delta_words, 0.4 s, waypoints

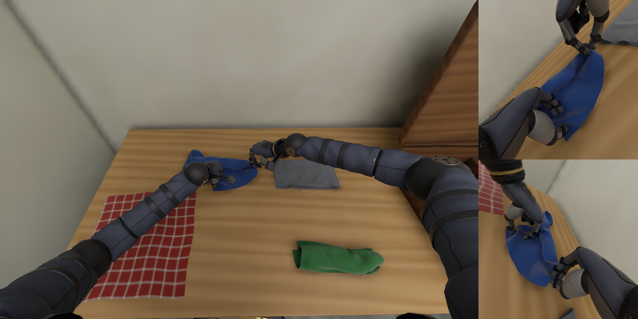R 70 608 484, -8 99 7, -75 -10 65, 0, tips 15 42 123, 24 53 125, 6 53 124, -10 43 56, -22 41 51. L -89 656 437, 0 100 2, -20 3 -98, 23, tips 15 -28 124, 23 -66 125, 6 -67 125, -10 -40 66, -22 -39 59. Base. Head 0 50. Camera 671, 0 77 64, 100 0 0

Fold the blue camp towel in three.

R right 0 tipaway 0t501508497i499496499m499498498r500500500l501500501 L down 2 away 3 close 19t501487497i499507499m500506498r500500497l501499497 B500500500 E500501
